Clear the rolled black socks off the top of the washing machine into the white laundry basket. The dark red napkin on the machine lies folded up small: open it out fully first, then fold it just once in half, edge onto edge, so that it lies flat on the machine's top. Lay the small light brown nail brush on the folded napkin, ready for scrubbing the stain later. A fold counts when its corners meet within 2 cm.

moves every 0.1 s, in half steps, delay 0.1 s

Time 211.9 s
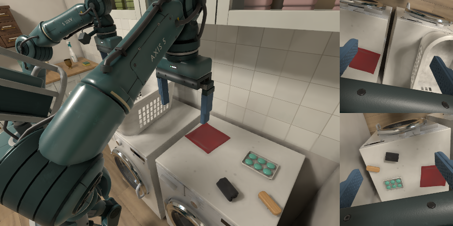C535 R505558331501600500428500569110e466539278 L446559399500600499427500568110e377533404

hold
R500494500 L500494500
R500480500e500482500 L500480500e500482500
R500464500e500464500 L500464500e500464500
R500452500e499452503 L500452500e502454499
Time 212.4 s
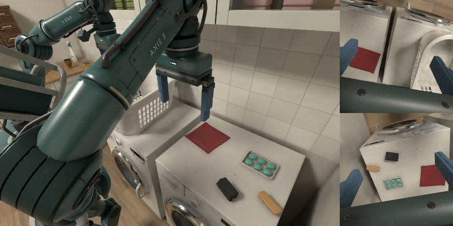C535 R505555331501600500428500569110e466538278 L446556399500600499427500568110e378532404

R500448500e499454506 L500448500e503458498
R500452500e499456503 L500454500e502458499
R500462500e501460497 L500462500e498458501
R500476500e502466492 L500476500e493460504
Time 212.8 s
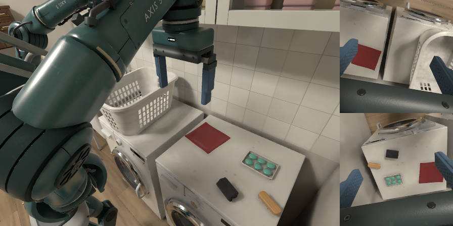C535 R505545331501600500428500569110e466528279 L446546399500600499427500569110e378523403

hold
hold
hold
hold
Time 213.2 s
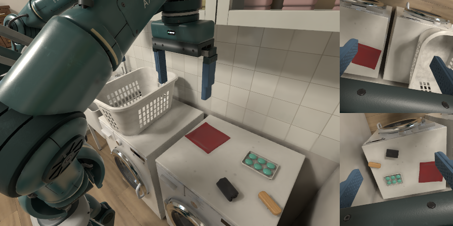C535 R505543331501600500428500569110e466524278 L446544399500600499427500568110e377518404

hold
R499500498
R506502494
R513504484503502501500
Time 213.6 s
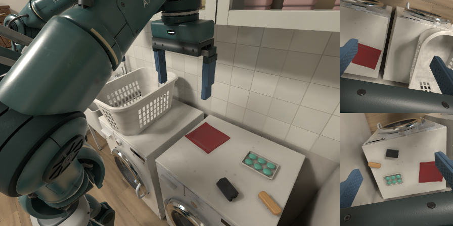C535 R505543330501600500428501569110e466524278 L446544399500600499427500568110e377518404

R521506471506504501500
R530512458508504502500e506518469
R539518447510504501500e506524462
R545526438511506502500e509532456
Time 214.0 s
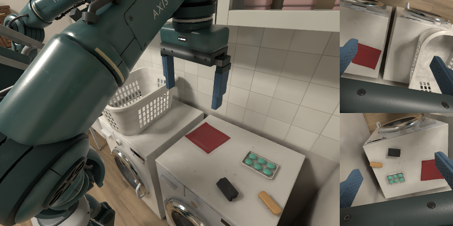C535 R510545324500600505429497571110e467527274 L446544399500600499427500568110e377518404

R550538428512506504500e514542449
R556550422512506504500e516552446
R559564419513504505500e521562445
R560580421514502507500e525570447
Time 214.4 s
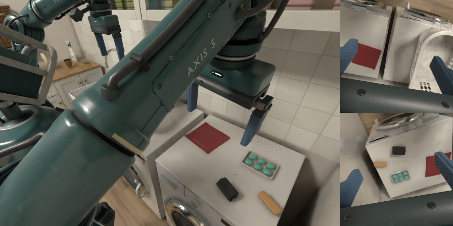C535 R521554308498599514433488573110e470535263 L446544399500600499427500568110e377518404

R559600427513498508500e527580451
R556616436511496509500e531588457
R551630451512492511500e537596465
R548644470511486512500e540600478
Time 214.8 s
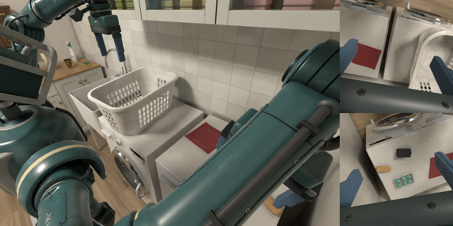C535 R533576294490597524432476570110e476552253 L446544399500600499427500568110e377518404

R542654494509480510500e545602491
R537652516508476509500e544596504
R533640531508476504500e541582514
R530628540508476502500e535568520
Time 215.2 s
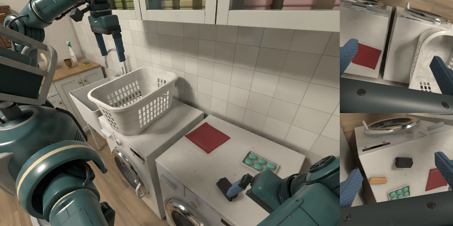C535 R541607294479593529425466556110e485573250 L446544399500600499427500568110e377518404

R524620549508472497500e534560523
R520612559507470496500
R517606568504468492500
R513598573503466491500e535546541 L500500500
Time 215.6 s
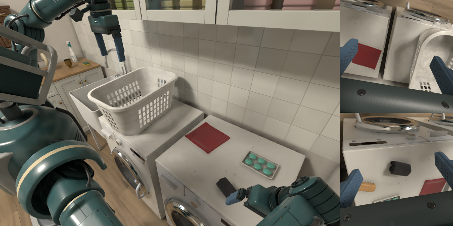C535 R546632306474592529415464538110e492587256 L446544399500600499427500568110e377518404

R509588578501462487500e534530547 Le498496501
R510576580500460486500e535520551
R508566577497460485500e534512554
R508558572496460483500e532508555
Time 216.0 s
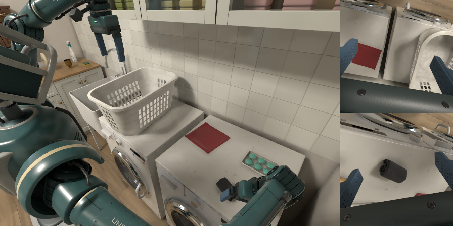C535 R549650322475594522405472512110e499594266 L446544399500600499427500568110e377518404

R510546568495462482500e525504551
R509538564495462482500e522502550
R509530557493464483500e522490550
R512522550493466483500e520486547
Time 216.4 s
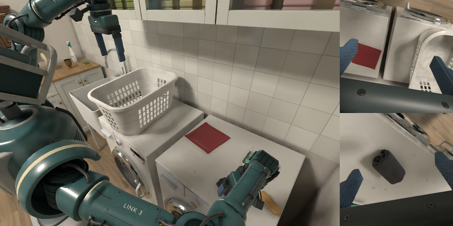C535 R551659336482598512402484485110e505595277 L446544399500600499427500568110e377518404

R515514543493468483500e512488540
R515508536494472484500e512488535 Le500498500
R513506530494476484500e510484529
R512504525495478486500e507488524 Le502506499
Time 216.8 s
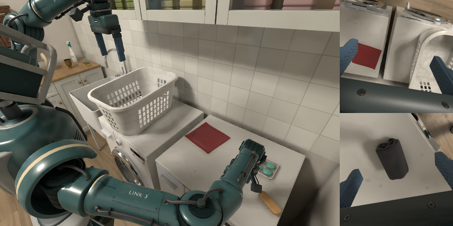C535 R554662345492600504407494464110e509593287 L446544399500600499427500568110e377517404

R511500519495482489500e506488520
R509498513497488492500 Le497494502
R506498508497492495500
R503500505
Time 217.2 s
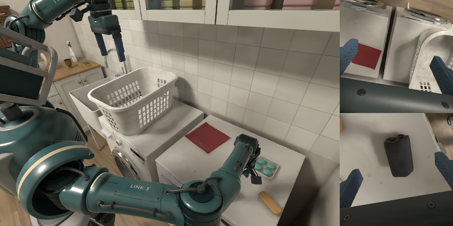C535 R556661348499600501411500454110e510590291 L446544399500600499427500568110e378519404

hold
hold
hold
R500508500500500500488
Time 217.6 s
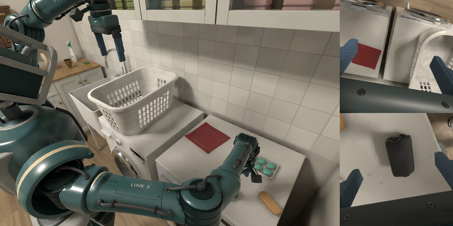C535 R556662349500600500412500453110e510590292 L446544399500600499427500568110e377518404

R497522499500502500480
R496540501
R496554501502504499500
R494566499502506499500
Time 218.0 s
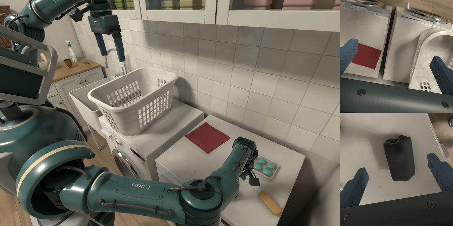C535 R555667349500600500412500453090e510591293 L446544399500600499427500568110e377518404

R494570499
R496566501500502500500
R498560501500502500500
R499552498
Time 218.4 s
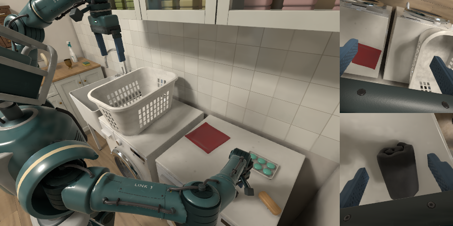C535 R555681349500600500410500456090e510597295 L446544399500600499427500568110e377518404

R499542498
R500530500
R500520500
hold
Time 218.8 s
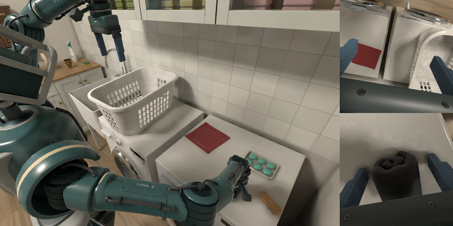C535 R555689349500600500410500456090e510601298 L446544399500600499427500568110e377518404

R500502500
hold
hold
R500500500500500500460
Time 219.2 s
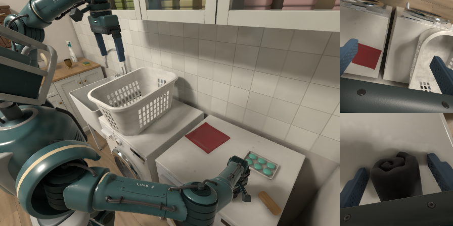C535 R555690349500600500410500456090e510602298 L446544399500600499427500568110e377518404

R500500500500500500460
R500500500500500500460
R500500500498500501460
R500500500500500500460
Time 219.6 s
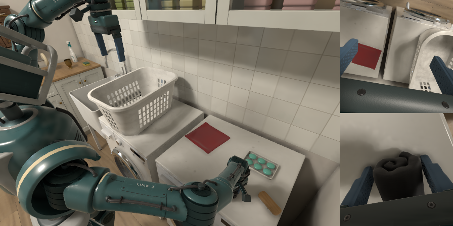C535 R555690349500600500410501456070e510602298 L446544399500600499427500568110e377518404

R500500500500500500490
R500502500500500500490
R500500500500500500490
R500500500500500500490
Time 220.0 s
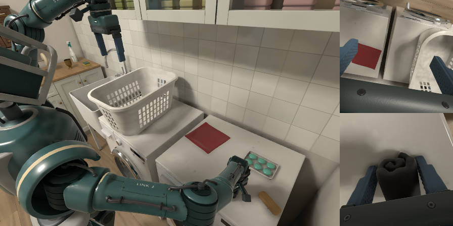C535 R555690349500600500410501456057e510602298 L446544399500600499427500568110e377518404

R500500500500500500490
R500500500500500500490
R500500500500500500490
R500500500500500500490
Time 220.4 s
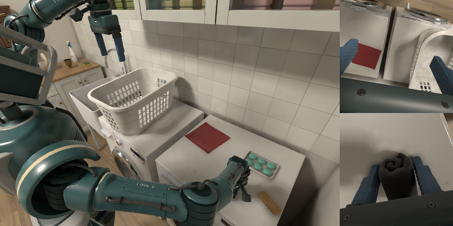C535 R555690349500600500410500456048e510602298 L446544399500600499427500568110e377518404

R500500500500500500490
R500500500500500500490
R500500500500500500490
R500496500500500500490
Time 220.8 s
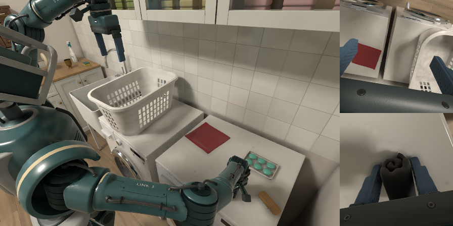C535 R555690349500600500410500456043e510602298 L446544399500600499427500568110e377518404

R500486500500500500490
R501468502500500500490e502480492
R499450503e503468491
R493438504e500470478 L500504500500498500500
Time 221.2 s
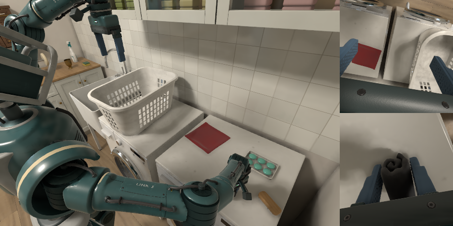C535 R555686349501600500410501456041e510600297 L446544399500600499427500568110e377518404

R484432508501500502500e499470477 L501512502497492499500
R469434518502498503500 L505524504496486501496e499504513
R454438529505498504500 L508534509494480502500e500508524
R437450535505498504500 L511548509493474500496e501514531
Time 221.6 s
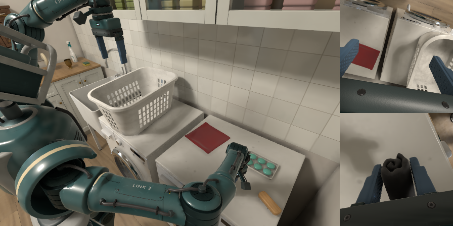C535 R550672352500600502410500456041e510594293 L447548400500600497422501563106e377518405

R428456544508498504500 L514554510490468499500e497508528
R420460546509496506500 L514558510491466501500e498510530
R420460549509496506500 L514558510491464501500e501514538
R420460549509498506500 L516560509490464499496e501514533
